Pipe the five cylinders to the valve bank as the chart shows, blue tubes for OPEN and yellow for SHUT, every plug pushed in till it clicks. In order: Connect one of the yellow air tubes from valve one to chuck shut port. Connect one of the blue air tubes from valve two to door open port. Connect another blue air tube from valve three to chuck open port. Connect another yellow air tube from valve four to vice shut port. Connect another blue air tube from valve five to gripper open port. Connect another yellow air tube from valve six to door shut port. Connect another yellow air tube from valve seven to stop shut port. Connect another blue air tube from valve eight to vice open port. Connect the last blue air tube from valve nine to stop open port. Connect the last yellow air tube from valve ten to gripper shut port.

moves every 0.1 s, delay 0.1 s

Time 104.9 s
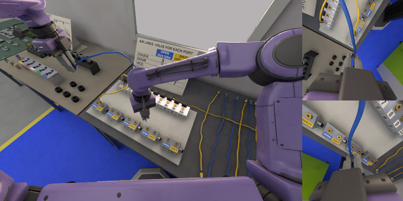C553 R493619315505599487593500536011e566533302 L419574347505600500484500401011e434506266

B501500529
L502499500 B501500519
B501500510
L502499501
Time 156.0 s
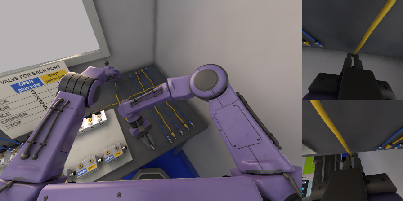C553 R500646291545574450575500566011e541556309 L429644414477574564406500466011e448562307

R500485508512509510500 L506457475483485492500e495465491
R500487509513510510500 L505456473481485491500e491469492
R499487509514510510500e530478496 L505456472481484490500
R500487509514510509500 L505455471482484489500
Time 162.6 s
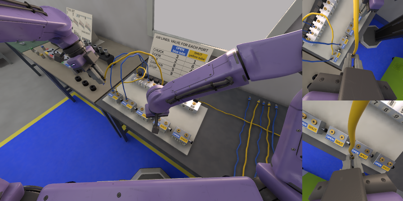C553 R505628320497598521600501510011e566518289 L448584341535593492477501403011e429507265

R503494536508493501500 L521516495499488494500
R504491549512491502500e510506506 L529522493499484492500
R505490558514489503500e513509508 L535526492499481490500
R506491561515488503500e514511509 L538528491499479489500
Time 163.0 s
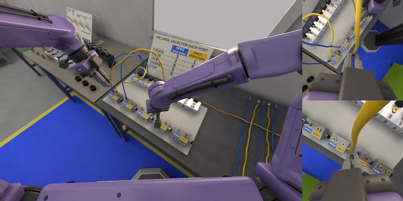C553 R506626329495596528599500516011e568519290 L454589340541591496488501401011e429506265

R505490561515488503500e514512509 L538528491500479489500
R505490561515488504500 L537528491501479489500
R504489561515488505500 L537528491502479489500
R505489561515488505500 L536528492502479488500
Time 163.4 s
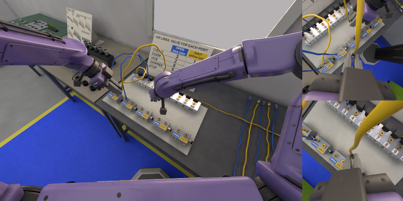C553 R507623349487590542596501529011e572523293 L466598337551586506511500401011e430506263

R504489561515488506500e517520513 L536528492503479489500e488504505
R504489560514488506500e518523514 L536528493504479489500e480508510
R504491560514488506500e517527515 L535529493504479490500
R504493559513489506500e513529516 L535530494504480490500
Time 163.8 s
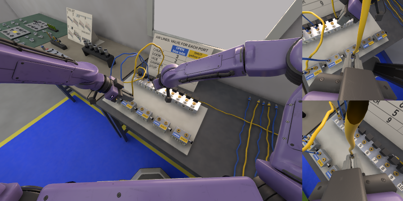C553 R508620369475581552591501542011e578529297 L478607335558578521534500406011e427507265

R501502554511491506500e506530517 L532532497504483492500
R496511546509493505500e498530518 L529534502503487495500
R492523538e489531519 L523535508502492497500
R489530530e484531519 L519536512
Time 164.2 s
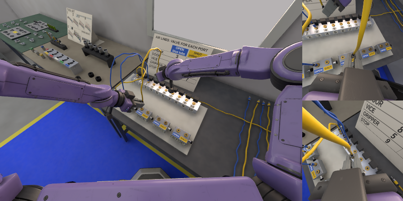C553 R508620386464573559586501551011e580538303 L489618334560572536552500414011e408520277

R492533520 L513534510
R495531510 L509532506
R498526503 L504526503
R498520500 L501520500
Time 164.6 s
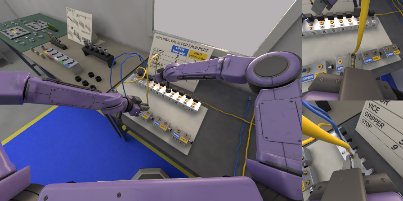C553 R506630394462571560585501553011e575547308 L494629336559571539555500416011e400540288

R499512500 L499512500
L500506500
hold
hold
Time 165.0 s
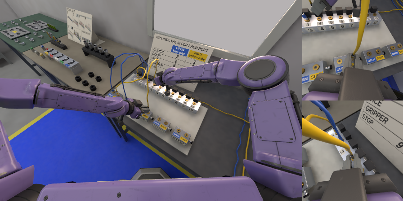C553 R505635394462571560585500553011e574550309 L495634337559570539555500416011e399547290

hold
hold
hold
hold
